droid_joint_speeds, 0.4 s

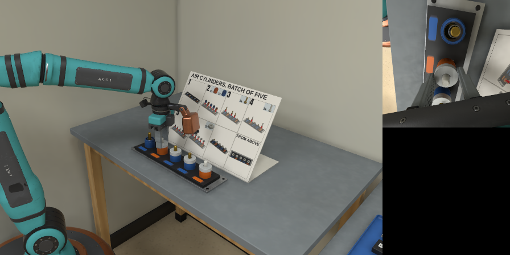R joints 0 -14 118 0 76 46, 508 2 64, 0 0 -100, 72 69 0, 41. Base. Camera 161 -1068 664, 36 83 -43, 92 -39 1

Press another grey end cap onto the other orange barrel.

[0.00, 0.00, 0.02, 0.00, -0.02, 0.00, 0.49, 0.000, 0.000, 0.000]
